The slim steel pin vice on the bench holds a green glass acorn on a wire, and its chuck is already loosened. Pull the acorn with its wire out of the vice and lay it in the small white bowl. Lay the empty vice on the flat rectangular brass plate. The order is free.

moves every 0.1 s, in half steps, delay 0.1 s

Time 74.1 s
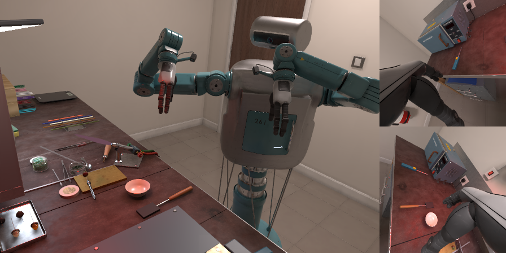C523 R487575472500600500491500400096t515488623i521606624m504606625e458576539 L573579452500600500509500600096t515512623i521394624m504394625e642551454

hold
Rm500498500
Ri498500500m500481499
Ri496500500m500456485
Ri495500500m501444462
Rm502458456
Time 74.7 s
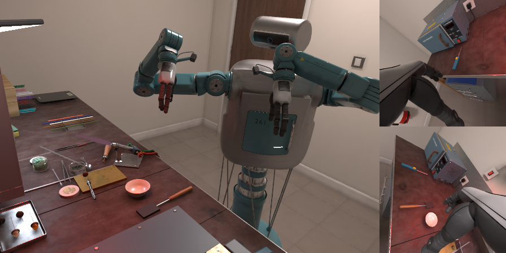C523 R487575472500600500491500400087t515488623i518605624m504574618e458576539 L573579452500600500509500600096t515512623i521394624m504394625e642551454

Ri498500500m502481468
hold
Rm501498493
Ri499499500m500500495
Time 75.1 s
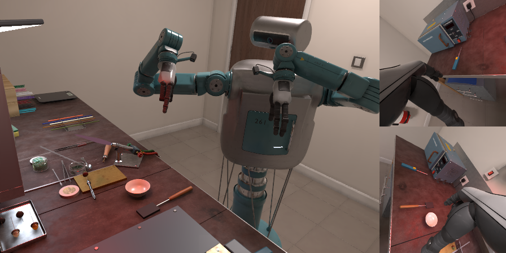C523 R487575472500600500491500400072t515488623i516605624m506544579e458576539 L573579452500600500509500600096t515512623i521394624m504394625e642551454

R495504498500502500500t500506501i499494501
R487512493500506500500t500511501i500489501
R471526484501514502500t500512501i500486499
R453540473501524502500t500511499i500487493
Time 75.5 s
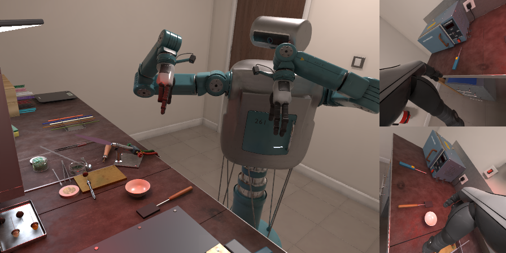C523 R486577471500600500488500401059t515496624i515596625m506544575e458577539 L574579452500600500509500600096t515512623i521394624m504394625e642551454

R439552467501530502500t500511494i500487486
R433558464501534502500t500513486i501488485
R429562461502536504500t500511484i501490489
R426562460500538504500t500509487i501490495
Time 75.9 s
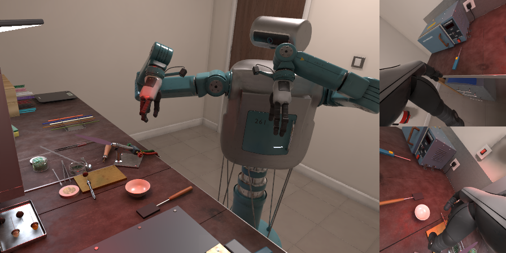C523 R472588464499600502466501406034t516512616i516578610m506544574e459583540 L573579452500600500509500600096t515512623i521394624m504394625e642551454

R426562460500538504500t501511494i501491499
R426562460500536504500t502510498i501495500
R428562459500536504500t502511499i501495500
R428562459500536504500t500501500i500498499
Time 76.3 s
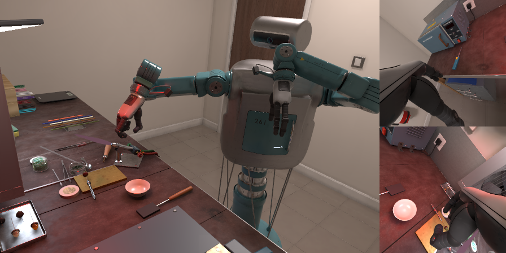C523 R455603455498600504439502421016t517525607i517568608m506544574e459581539 L574579452500600500509500600096t515512623i521394624m504394625e642551454

R428562459500536504500t499502498i501493497m500500497
R426562460499536503500t499497500i500498500m500499500e499380464
R424562461499538503500t501502500m500500501e511376441
R429564461499538503500t501501500i500500501m500500501
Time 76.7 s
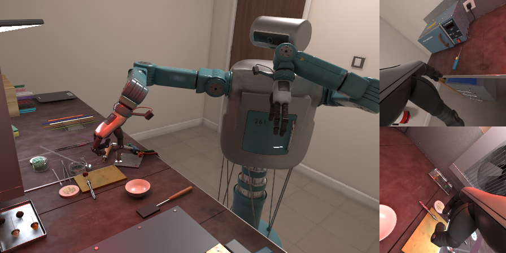C523 R441615448498600506422502437013t516525606i518564607m506543573e458565536 L573579452500600500509500600096t515512623i521394624m504394625e642551454

R442570465499530503500t501509498i501493497m500500498
R460574472497518504500t500502500i500500501m500501500
R477564483496508502500t500503499i500497499m500501500
R491546491498504501500t500498502i499504502m500500502
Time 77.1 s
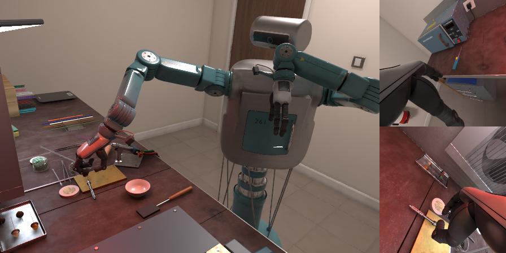C523 R429632441497600507412500453008t517530605i518563607m506544573e463554516 L573579452500600500509500600096t515512623i521394624m504394625e642551454

R498526496t500499501
hold
hold
hold
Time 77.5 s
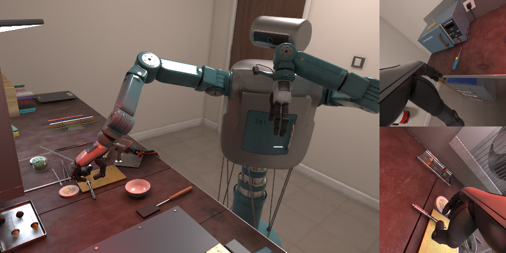C523 R429635441497600506411500454010t517529606i517565608m506543575e463554514 L574579452500600500509500600096t515512623i521394624m504394625e642551454

hold
R498506501
R496516500
R494526501500502500500
R496530500
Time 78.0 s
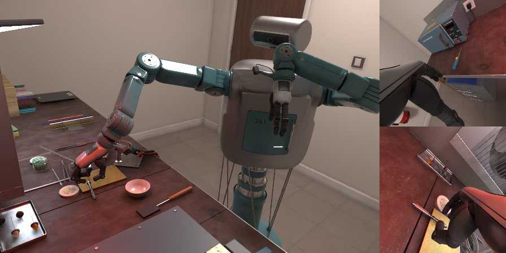C523 R429637441497600506411500454010t517529606i517565608m506543575e463555514 L574579452500600500509500600096t515512623i521394624m504394625e642551454

R497526499
R499516498
R500508500
hold
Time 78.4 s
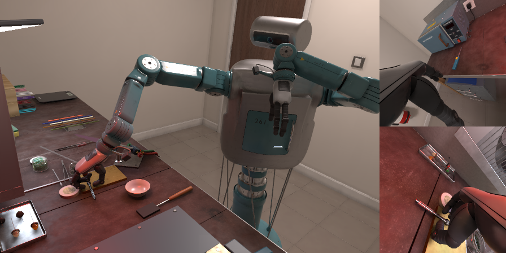C523 R428642441497600506411500455010t517529606i517565608m506543575e464557511 L574579452500600500509500600096t515512623i521394624m504394625e642551454

hold
Rt500505500i500495500
R500504500
hold
R500504500i500496501
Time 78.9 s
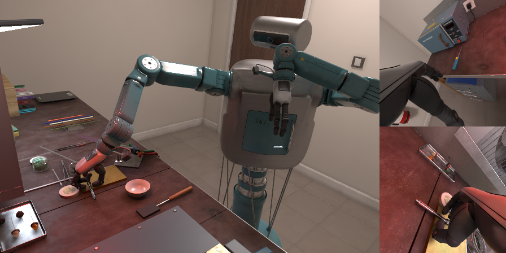C523 R428642441497600506411500455005t517533606i518562607m506543575e464557511 L574579452500600500509500600096t515512623i521394624m504394625e642551454

Ri500496501
Rt500501500i500495501
Rt500502500i500495500
Rt500503500i500495500
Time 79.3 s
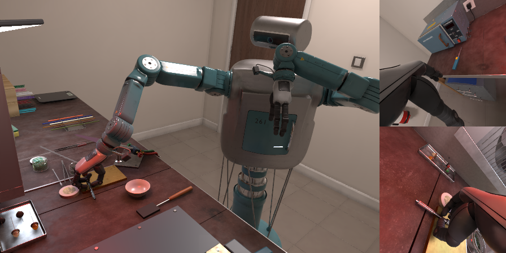C523 R428642441497600506411500455001t517535606i518557608m506543575e464557511 L574579452500600500509500600096t515512623i521394624m504394625e642551454

Rt500503500i500495500
Rt500499499i500499500
Rt501501498i501498499m500500498
R501504502t501504497i501496497m500500497
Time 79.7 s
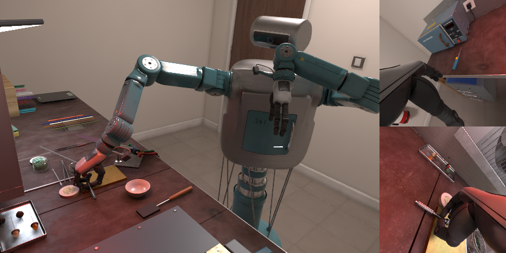C523 R428642441497600506411500455000t517535607i519554608m506543574e464557511 L574579452500600500509500600096t515512623i521394624m504394625e642551454

R501498502t501506497m500500497
R501492502t501506498i501495498m500500497
R500482500m500500497
R500474500t500505498m500500497
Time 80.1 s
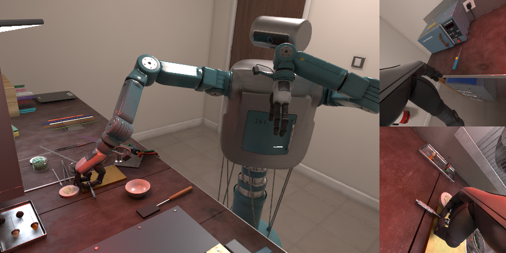C523 R428641441497600506411500455000t518537605i519554607m506543571e464557512 L573579452500600500509500600096t515512623i521394624m504394625e642551454

R502476499t500505498i500494497m500500497
R500482500m500500497
R500490500
Rm500500497
